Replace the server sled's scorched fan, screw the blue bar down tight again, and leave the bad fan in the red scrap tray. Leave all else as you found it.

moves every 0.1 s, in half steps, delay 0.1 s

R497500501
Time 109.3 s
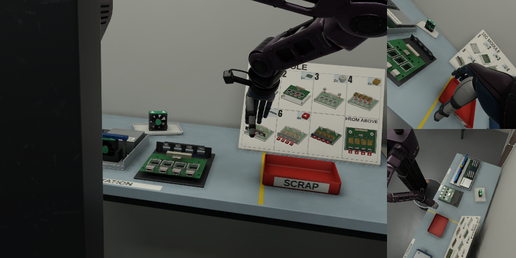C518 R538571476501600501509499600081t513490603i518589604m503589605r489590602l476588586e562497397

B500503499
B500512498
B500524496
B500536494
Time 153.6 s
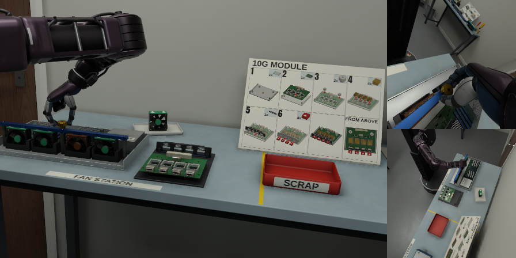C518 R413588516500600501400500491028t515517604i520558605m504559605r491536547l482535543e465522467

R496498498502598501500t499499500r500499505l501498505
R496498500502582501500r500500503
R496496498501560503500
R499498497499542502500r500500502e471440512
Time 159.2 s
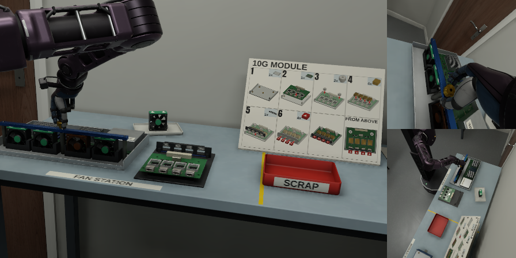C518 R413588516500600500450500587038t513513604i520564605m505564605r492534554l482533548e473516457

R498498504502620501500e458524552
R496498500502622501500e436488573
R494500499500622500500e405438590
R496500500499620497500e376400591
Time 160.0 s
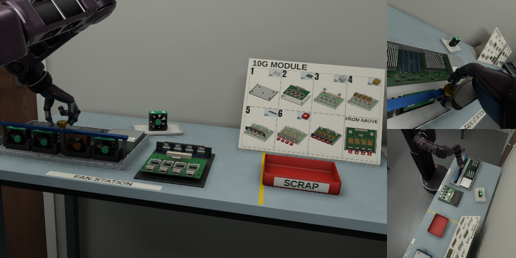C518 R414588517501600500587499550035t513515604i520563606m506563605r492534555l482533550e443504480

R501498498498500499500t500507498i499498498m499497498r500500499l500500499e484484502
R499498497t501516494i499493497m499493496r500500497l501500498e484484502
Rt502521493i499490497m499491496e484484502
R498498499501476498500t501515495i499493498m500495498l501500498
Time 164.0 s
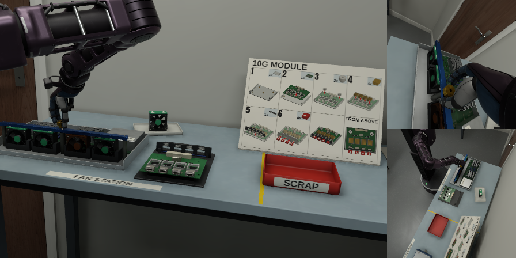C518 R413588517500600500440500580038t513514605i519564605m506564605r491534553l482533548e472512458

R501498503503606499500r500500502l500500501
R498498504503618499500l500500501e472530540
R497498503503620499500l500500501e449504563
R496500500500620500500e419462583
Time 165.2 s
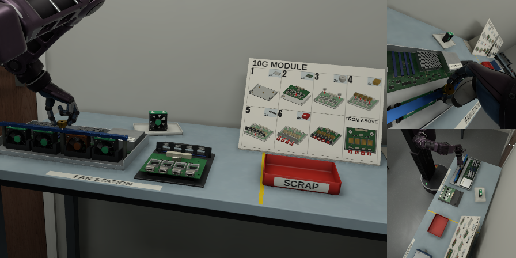C518 R415588517501600500590499543024t513522604i520559605m506559605r491534555l482533550e439501481

R497498501500490500500t501514496i499493498m500493498r500500497e493482497
R500498500500452500500t501512497m500493498l501501498e513478486
R498498499500412500500m500493498r500500498e554488471
R496498498500388500500t501514496i500494499r500500498l500500498e603522453
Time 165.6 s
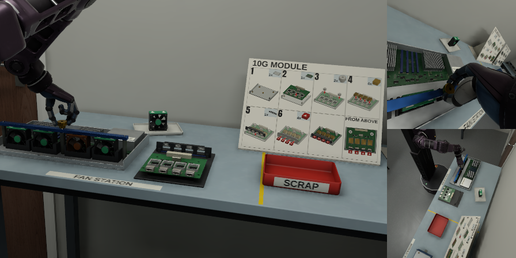C518 R415588517501600500579499562020t513524604i519556605m505557605r492534552l482534547e438498480

R496498498500384500500t501516495i500493499m500492498r500500498l500500498e631558436
R498498499500382500500t501518494i499492498m500491497r500500498e631572421
R497498501502384501500i499492498r500500498l500500498e609566418
R496500498502382501500t501520493i499491497m500489496r500501498e576542430
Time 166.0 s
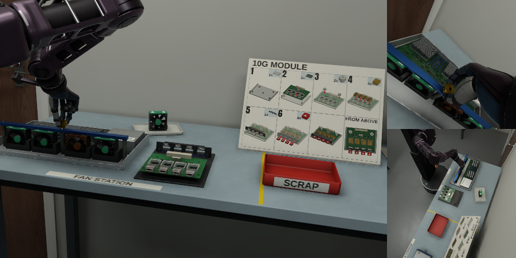C518 R414587517501600500509500600019t513524604i520556605m505557605r492534550l482534545e461506469

R496500498500388500500t502520493i499491498l500501498
R496500500502416501500
R495498502502446501500
R496500500499464502500r500501499e471456516
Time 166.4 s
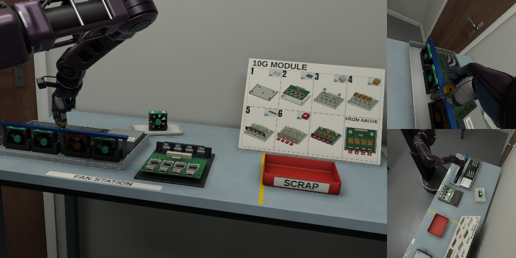C518 R413588517500600501445499584019t512524604i520555605m505556605r492535548l482535543e469507460

R497500501500468500500e474466515
R497500503500470500500e496498505
R495500502500470500500
R496500500500468500500
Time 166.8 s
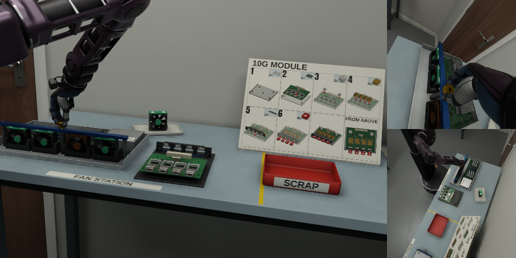C518 R413587517500600502428499569019t514523604i520554605m505555605r492535547l482535543e465501462

R496500500500452500500e536592483
R496500500499428497500
R496498498498412499500
R494500499497398501500
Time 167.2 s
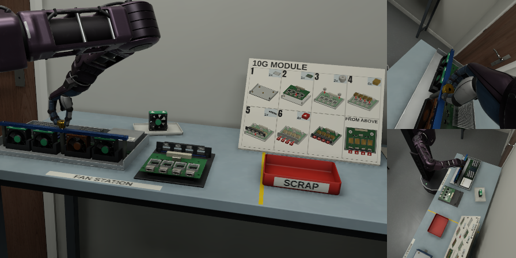C518 R413587517500600502407500536019t514523604i520554605m505555605r492535547l482535543e471516460

R494500499497386501500
R494500498499382502500
R493498497499390502500e428496567
R493496497498432499500e447476547
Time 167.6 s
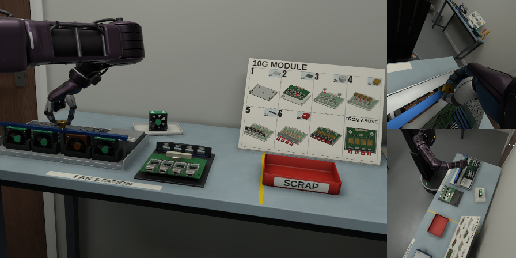C518 R413587516498600501408499461019t515523604i520554605m505555605r492535547l482535543e463526469

R494492498
R494490498t498522492i499493498m500492497r500501499
R494486498
R495486496e494480504
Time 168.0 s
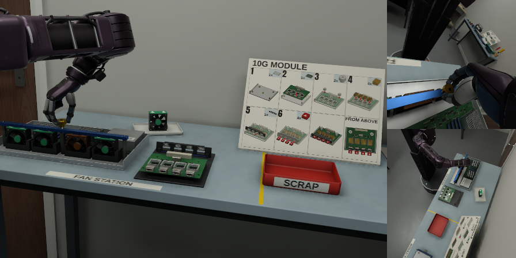C518 R413586516499600501418499443019t514524604i520555605m505556605r492536547l482535543e457523475

R497486497
R497488497t502520493m500489495
hold
R499496497
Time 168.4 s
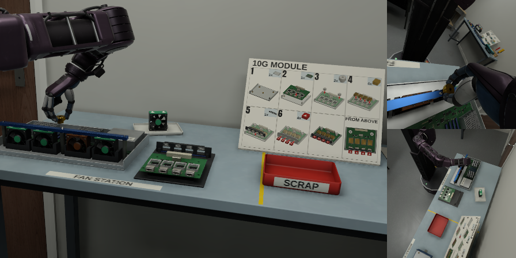C518 R413584515499600501418499443019t512524604i520555605m506557605r492536547l482535543e456520475

hold
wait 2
R501492494500508500500
R504486486500520500500
R509490473500538500500t503520493
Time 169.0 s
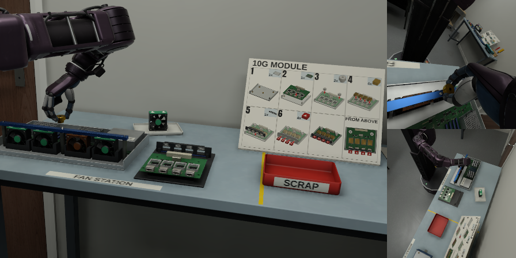C518 R413583515499600500417499445019t512524604i520555605m506557605r492536547l482535543e457519474

R516498463500554500500
R521504455500572500500e570480423
R525504447500584500500e572476409
R527504442500592500500e572484394
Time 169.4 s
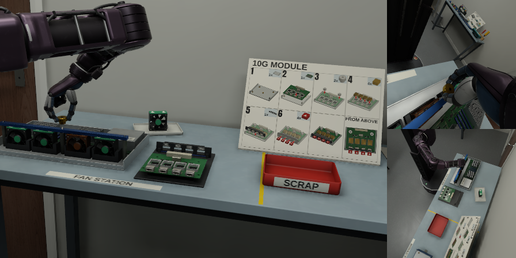C518 R416583509500600501402500478019t513524604i520555605m506557605r492536547l482535543e468517463

R528504440500594500500e567506385
R528512440501594503500e556528385
R524522445501590503500e542538396
R517552455499578502500e527546427
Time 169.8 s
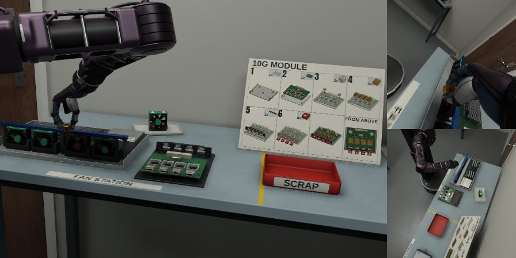C518 R423585498500600501409500542019t513524604i520555605m506557605r492536547l482535543e482517441

R513580464500564500500
R508588475500546500500t503520493i498492497m499489496
R507574483500532500500
R504552491500518500500
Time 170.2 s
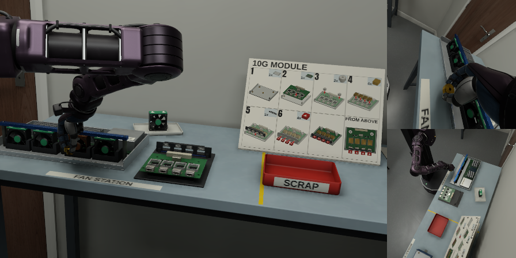C518 R426598491500600501437499578019t513524604i520555605m506557605r492536547l482535543e485526430

R501534494500510500500
R499522497
R500518500501502498500t501516495i499494498m500492497
R499510502t500505499i500498500m500497499
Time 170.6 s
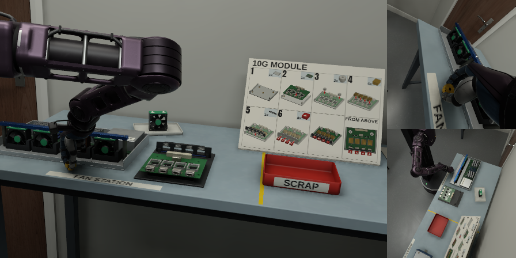C518 R427606489499600501444499583019t515524604i520555605m505556605r492536547l482535543e485531430

Rt500499500i500501500m500501500
R498500499t500497500i500503500m500503500
Rt500495500i500505500m500505500
Rt499490500i500510500m500510500r500499503l500500502
